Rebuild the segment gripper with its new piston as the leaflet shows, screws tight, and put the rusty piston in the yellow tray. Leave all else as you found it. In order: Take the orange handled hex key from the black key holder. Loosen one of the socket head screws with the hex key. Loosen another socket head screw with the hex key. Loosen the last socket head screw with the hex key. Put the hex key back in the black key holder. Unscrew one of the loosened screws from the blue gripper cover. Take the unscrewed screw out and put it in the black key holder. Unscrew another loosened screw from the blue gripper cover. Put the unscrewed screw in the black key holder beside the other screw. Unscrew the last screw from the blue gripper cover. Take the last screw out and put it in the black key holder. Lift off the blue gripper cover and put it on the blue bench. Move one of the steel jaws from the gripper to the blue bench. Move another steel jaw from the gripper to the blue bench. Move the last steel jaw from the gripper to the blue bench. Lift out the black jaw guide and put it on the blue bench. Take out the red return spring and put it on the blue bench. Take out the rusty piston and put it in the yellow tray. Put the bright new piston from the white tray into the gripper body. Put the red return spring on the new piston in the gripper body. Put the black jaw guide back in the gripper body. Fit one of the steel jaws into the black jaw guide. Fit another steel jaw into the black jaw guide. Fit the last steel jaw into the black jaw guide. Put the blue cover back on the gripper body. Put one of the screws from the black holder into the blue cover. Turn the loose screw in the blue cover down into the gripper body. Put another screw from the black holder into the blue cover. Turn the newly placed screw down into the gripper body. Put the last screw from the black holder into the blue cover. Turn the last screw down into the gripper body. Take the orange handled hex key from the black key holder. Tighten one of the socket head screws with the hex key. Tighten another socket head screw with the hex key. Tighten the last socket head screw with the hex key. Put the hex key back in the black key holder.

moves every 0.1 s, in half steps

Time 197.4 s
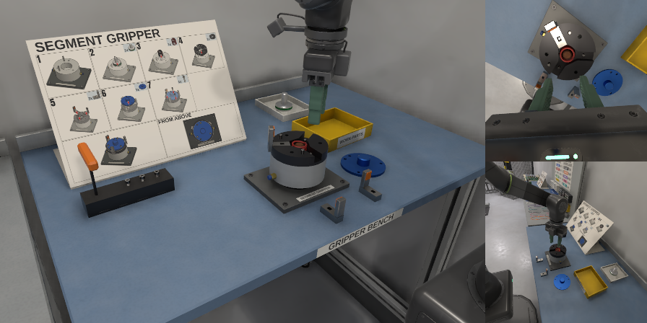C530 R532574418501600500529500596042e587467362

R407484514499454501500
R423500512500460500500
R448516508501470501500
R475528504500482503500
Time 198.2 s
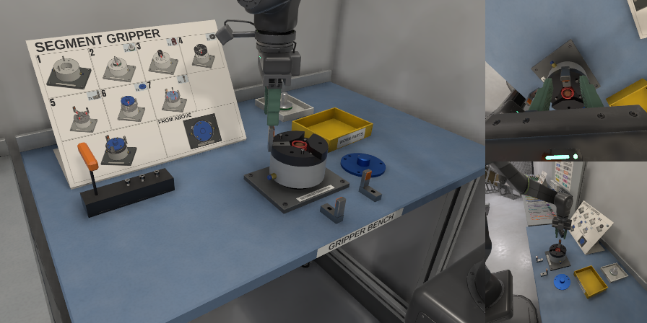C530 R514577421500600500495500600042e574471368

hold
hold
R503516497
R503530497
R503540497
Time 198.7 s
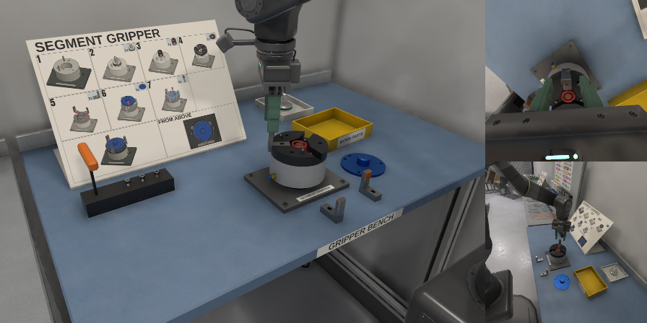C530 R514582420500600500495500600042e573472369

R503540497
R501532499
R501524499
R501512499
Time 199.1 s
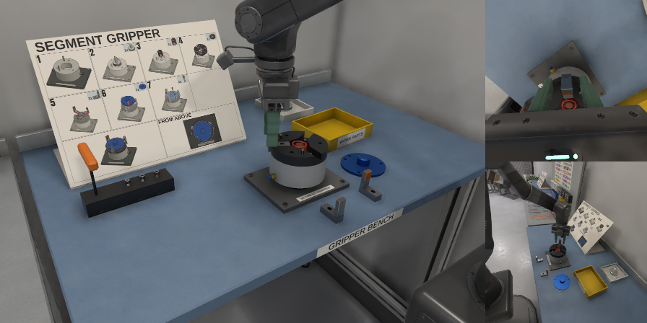C530 R514589420500600500495500600042e569473371

hold
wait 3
R503498500500500500460
R503498500500500500460
R503498500501500501460
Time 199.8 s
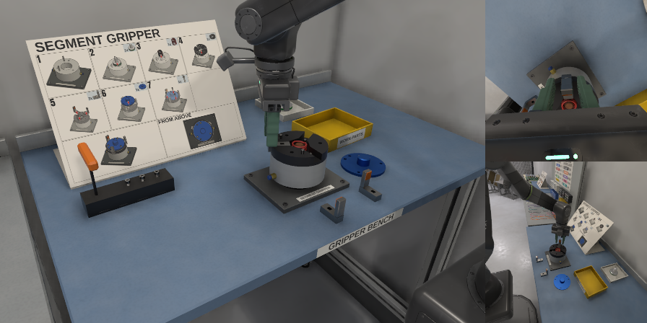C530 R514588420500600500496500600023e569474371

R501500499501500501466
R501500499
hold
R501492499
R501480501
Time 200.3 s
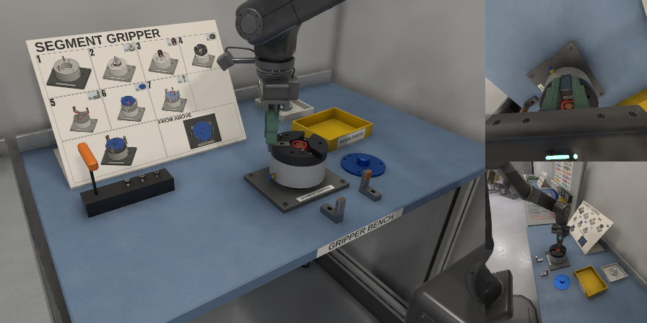C530 R514588420500600501495499600016e569473371

R501470501
R501466499
R501466499500500500500
R503466500
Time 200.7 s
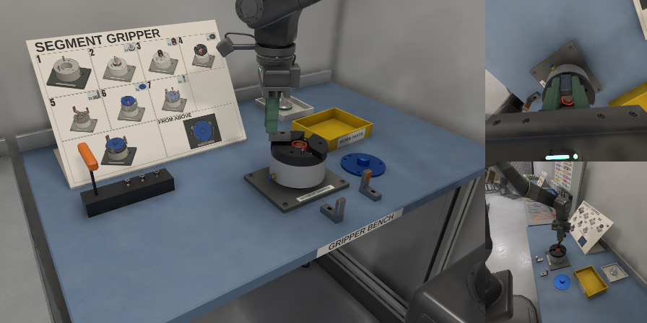C530 R514583420500600501496499600017e572472369

R503472500
hold
R501496499
hold
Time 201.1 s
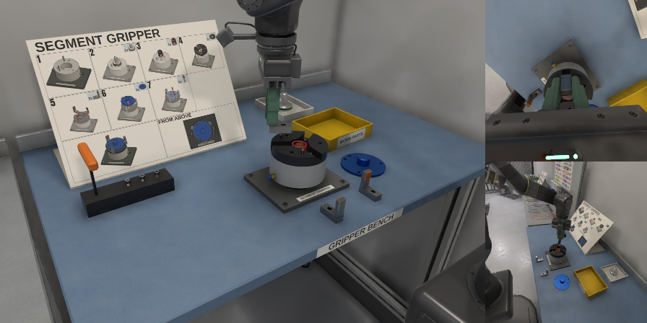C530 R514578420500600500496500600017e574471368

hold
R509504481
R520506458
R531496430
R539486410
